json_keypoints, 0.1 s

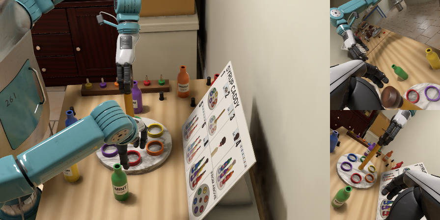R 510 -145 247, 0 0 -100, 11 99 0, 59, tips 15 10 124, 21 84 125, 4 84 125. L 416 121 263, 0 0 -100, -23 97 0, 67, tips 16 -6 124, 24 -87 125, 6 -88 125. Base. Camera 789 -874 1026, -20 74 -64, 97 23 -4
{"right": {"points": [509.8, -145.4, 366.7, 505.2, -184.7, 246.6, 514.2, -105.9, 246.7], "thumb": [15.3, 9.6, 124.1], "index": [21.1, 83.7, 125.4], "middle": [4.1, 84.1, 125.1]}, "left": {"points": [415.6, 121.2, 383.4, 405.8, 163.4, 263.4, 426.0, 79.1, 263.4], "thumb": [15.5, -5.9, 124.4], "index": [24.1, -87.4, 125.4], "middle": [6.5, -87.8, 125.3]}, "base": [0.0, 0.0, 0.000]}

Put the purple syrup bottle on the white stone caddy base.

{"right": {"points": [509.9, -145.7, 366.5, 505.3, -185.1, 246.5, 514.3, -105.9, 246.6], "thumb": [15.1, 10.1, 124.1], "index": [21.0, 83.9, 125.4], "middle": [4.1, 83.9, 125.1]}, "left": {"points": [415.5, 120.6, 403.4, 406.2, 162.8, 283.6, 425.7, 79.9, 283.1], "thumb": [15.5, -6.8, 124.4], "index": [24.1, -86.4, 125.4], "middle": [6.5, -86.8, 125.3]}, "base": [0.1, 0.0, 0.000]}
